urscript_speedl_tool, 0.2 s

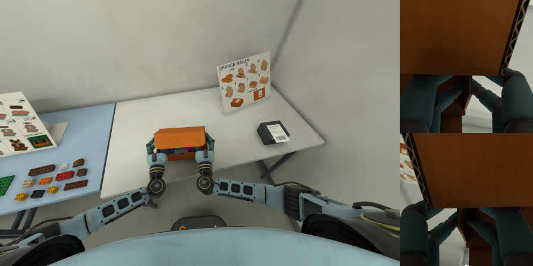R 19 535 364, -3 -2 100, -100 -6 -3, 0, tips 18 -15 130, 19 2 129, -19 5 130, -19 -11 132. L -198 535 348, -14 -2 99, -99 7 -14, 0, tips 18 9 130, 19 -3 129, -19 -6 130, -19 7 130. Base. Head -4 54. Camera 654, 0 81 59, 100 0 0

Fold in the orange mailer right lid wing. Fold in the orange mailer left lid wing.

speedl(in_tool([0.000, -0.004, -0.002, -0.04, 0.02, -0.09]), a=5) # right
rq_move(212) # right
set_thumb([-0.002, -0.053, 0.002]) # right
set_index([0.000, 0.084, 0.007]) # right
set_middle([0.000, 0.076, 0.001]) # right
set_ring([0.000, -0.062, -0.001]) # right
speedl(in_tool([0.000, 0.005, -0.002, 0.03, 0.04, 0.03]), a=5) # left
rq_move(255) # left
set_thumb([0.000, 0.000, 0.000]) # left
set_index([0.000, 0.000, 0.000]) # left
set_middle([0.000, 0.000, 0.000]) # left
set_ring([0.000, 0.000, 0.000]) # left
set_base([0.000, 0.000, 0.00])
set_head([0.00, 0.00])
